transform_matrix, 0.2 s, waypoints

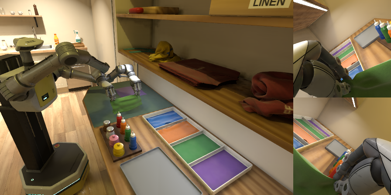R 607 -31 155, 26 -31 -91, 58 -71 40, 0, tips 18 44 133, 25 59 135, 7 58 134, -11 47 61. L 775 68 156, 22 -34 -92, -49 77 -40, 0, tips 18 -45 134, 26 -58 135, 7 -57 135, -11 -46 60. Base. Camera 871 -1038 699, -2 89 -46, 100 3 2
right matrix: 0.771 0.582 0.257 0.607 0.636 -0.705 -0.313 -0.031 -0.001 0.405 -0.914 0.155; gripper: 0.000; thumb: 0.018 0.044 0.133; index: 0.025 0.059 0.135; middle: 0.007 0.058 0.134; ring: -0.011 0.047 0.061
left matrix: -0.844 -0.491 0.217 0.775 -0.537 0.773 -0.338 0.068 -0.002 -0.402 -0.916 0.156; gripper: 0.000; thumb: 0.018 -0.045 0.134; index: 0.026 -0.058 0.135; middle: 0.007 -0.057 0.135; ring: -0.011 -0.046 0.060
base: 0.000 0.000 0.000

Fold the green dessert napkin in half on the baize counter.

right matrix: 0.772 0.582 0.257 0.608 0.636 -0.707 -0.309 -0.030 0.001 0.402 -0.916 0.152; thumb: 0.019 0.058 0.128; index: 0.024 0.051 0.132; middle: 0.006 0.052 0.132; ring: -0.011 0.046 0.061
left matrix: -0.844 -0.491 0.217 0.774 -0.537 0.773 -0.338 0.069 -0.002 -0.402 -0.916 0.152; thumb: 0.019 -0.059 0.129; index: 0.024 -0.049 0.133; middle: 0.006 -0.050 0.131
